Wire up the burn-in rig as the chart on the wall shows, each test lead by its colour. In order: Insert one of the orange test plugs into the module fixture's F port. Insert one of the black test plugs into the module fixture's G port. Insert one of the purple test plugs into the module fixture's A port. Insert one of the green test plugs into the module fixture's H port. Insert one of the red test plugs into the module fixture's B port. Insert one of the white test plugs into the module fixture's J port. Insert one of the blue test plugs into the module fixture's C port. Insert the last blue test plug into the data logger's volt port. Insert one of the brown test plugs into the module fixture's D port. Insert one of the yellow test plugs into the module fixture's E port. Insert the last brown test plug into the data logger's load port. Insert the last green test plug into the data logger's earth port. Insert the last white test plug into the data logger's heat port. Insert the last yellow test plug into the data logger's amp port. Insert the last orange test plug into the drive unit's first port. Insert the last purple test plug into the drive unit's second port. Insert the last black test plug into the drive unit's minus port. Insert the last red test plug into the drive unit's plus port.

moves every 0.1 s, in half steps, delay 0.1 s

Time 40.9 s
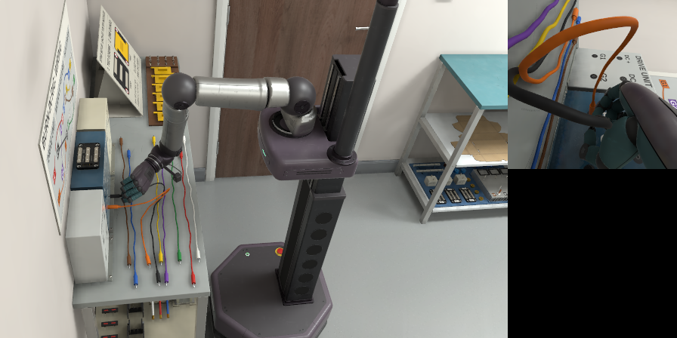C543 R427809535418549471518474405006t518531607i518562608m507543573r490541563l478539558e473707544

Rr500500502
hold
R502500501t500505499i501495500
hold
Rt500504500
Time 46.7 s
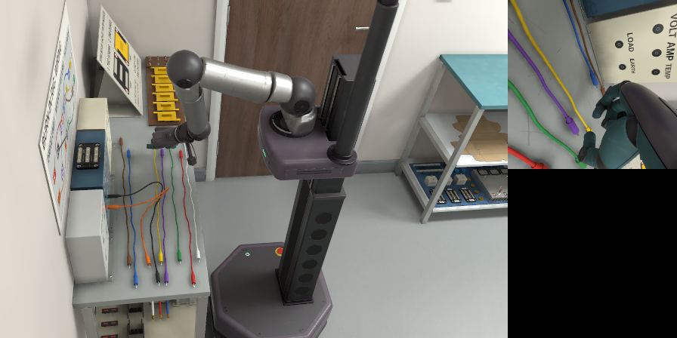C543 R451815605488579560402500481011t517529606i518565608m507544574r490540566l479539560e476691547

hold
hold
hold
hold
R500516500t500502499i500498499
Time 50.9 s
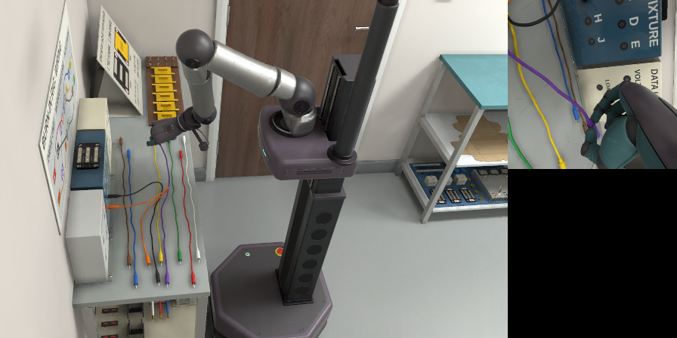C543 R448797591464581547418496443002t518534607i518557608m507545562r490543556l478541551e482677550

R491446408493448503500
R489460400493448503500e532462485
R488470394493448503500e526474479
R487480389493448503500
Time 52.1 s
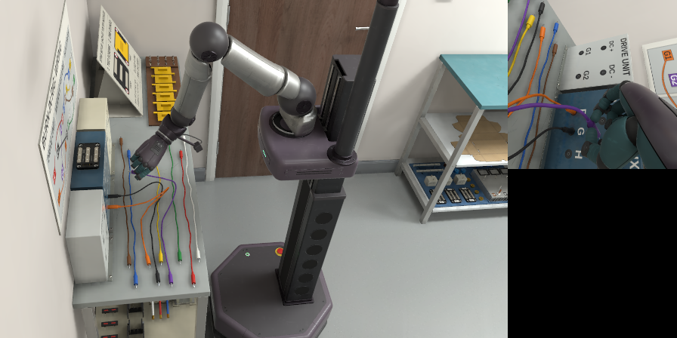C543 R440787537441581496487486402002t517534607i519557608m507545563r490543556l478541551e491666541

R471508402493450503500t500504498i500496498e484532477
R463514421493458503500t501505497i501495497e477542480
R458520444496466502500t501506497i501494497
R464520467497478501500t501507496m500500499
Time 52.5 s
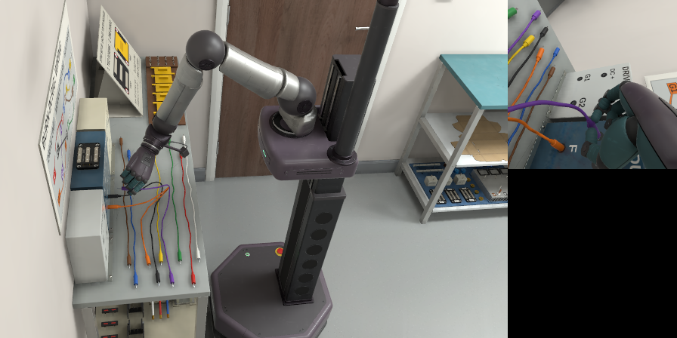C543 R436788523443579481510484402002t517534606i518557608m507545563r490543556l478542551e489670538

R477512485t500508496i501493496
Rt500505498i501495498l500500499
Ri501496498l501500500
Rt501504498m500500501
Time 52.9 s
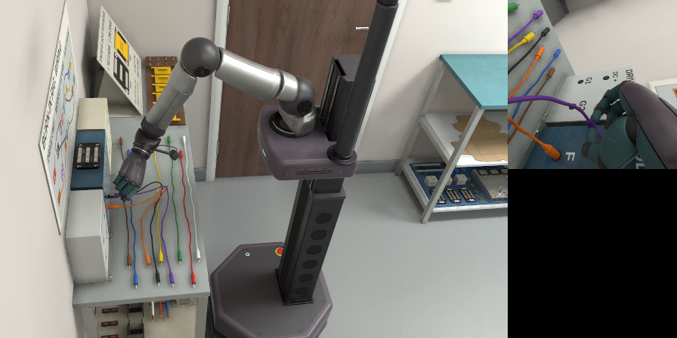C543 R431791518445579474520483404002t517534606i518557608m507545562r490543556l478542551e487675537

Rr500500501
hold
R499498502
R494498501499504497500
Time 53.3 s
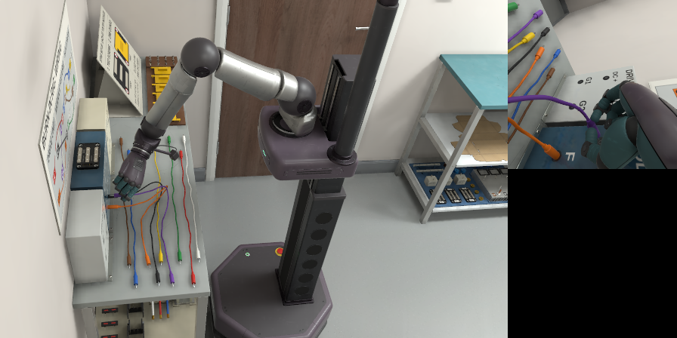C543 R431791518445579474520482404002t517534606i519557608m507545563r490543557l478542551e486675537

R492500502501504496500
R490500501
R490500501
R490498501
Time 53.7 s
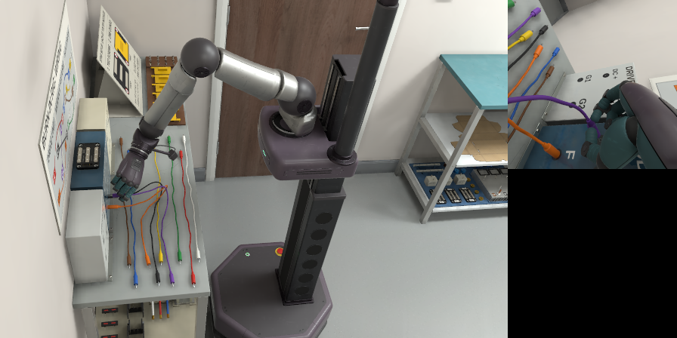C543 R430791518446580475518482403002t517534606i519557608m507545563r490543557l478542551e486675537

R490498501
R493498500
hold
R497498501
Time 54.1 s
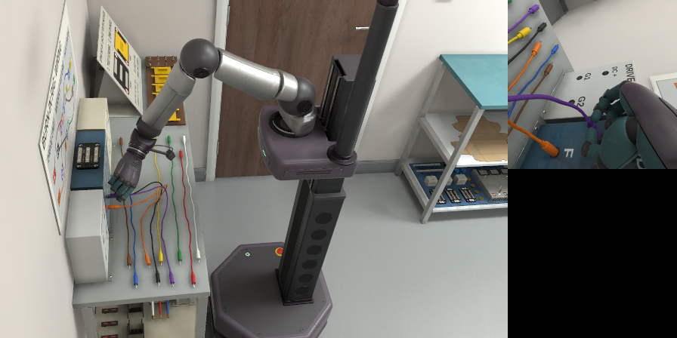C543 R428791518446580475518482403002t517534606i519557608m507545563r490543557l478542551e486676537

R499498502
hold
hold
hold
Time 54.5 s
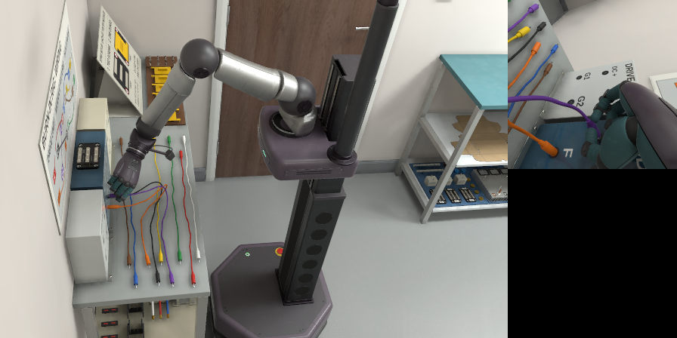C543 R428791518446580475518482403002t517534606i519557608m507545563r490543557l478542551e486676537

R499498502t501507497i501494497m500499501r500499500
R494498501t501509495i501491495m500499500
R493498500t501510495r500500499
R490498501t501511494i502490494m500500499
R490498501t501513493i502488493
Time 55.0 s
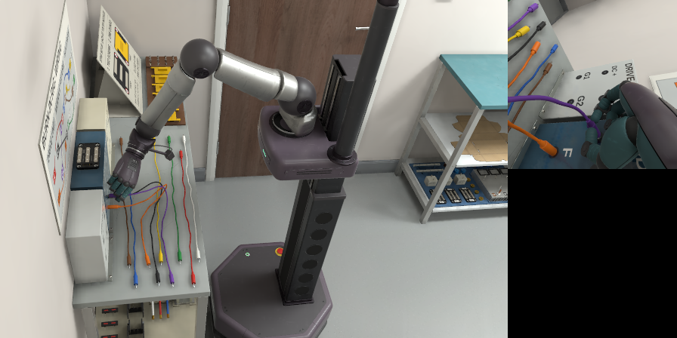C543 R428791518446580475518482403002t517534606i518557608m507544564r490543557l478541551e486676537

R489498502t502515492i503486491
R490498501t502517491i501485490
Rt502519489i498485489
Rt503521487i502482487
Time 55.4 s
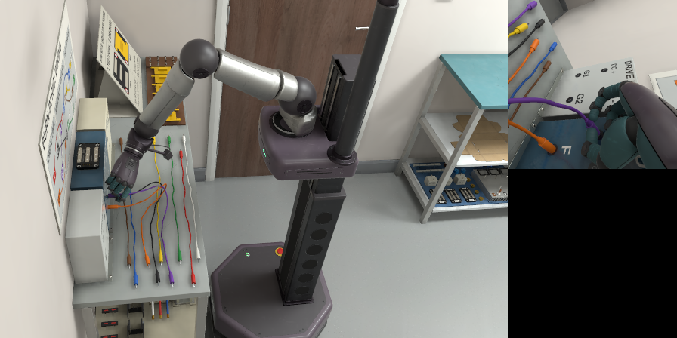C543 R426791518446580475518482403001t517535606i520556608m507545563r490543556l478541551e486677537

hold
hold
R499498502t503518489i503484489
R503500502t501508496i501493496
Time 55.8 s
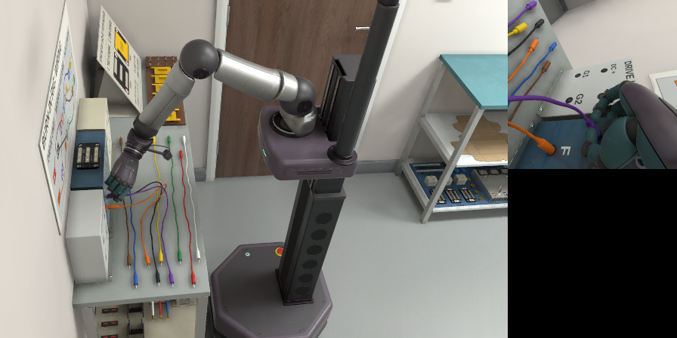C543 R426791518446580475518482403001t517534607i519557608m507545563r490543556l478541551e486677537

Rt500499500i500501500
R505500503501500503500t500497500i500503500
R509500504497502515500t500496501i500504500
R517500504495506530500t500497500
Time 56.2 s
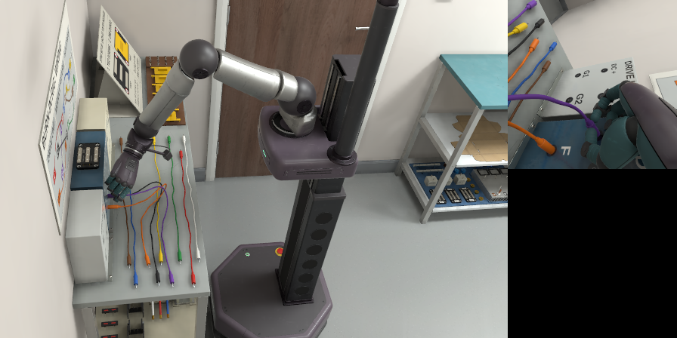C543 R426791518446580475518482403002t517534607i519557608m507545563r490543556l478541551e486677537

R522502503491508542500t500499500i499502500m500499503r500499502l500499501
R524502504490508548500t500501499m500500506r500498504l500499504
R523502505490510551500i499501500m500499507r500499503l500499503
R519502508491510549500m500500506r500499506l501499505
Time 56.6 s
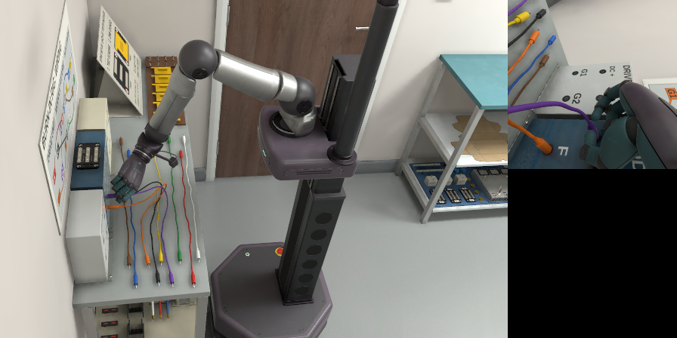C543 R428791517431568474518482403007t517531607i518561608m507544566r490542558l478541553e485678538

R514502507495508537500m500500505
Rm500500502r500499505l500499504
Rm500500502r500500502l500500502
Rr500500502
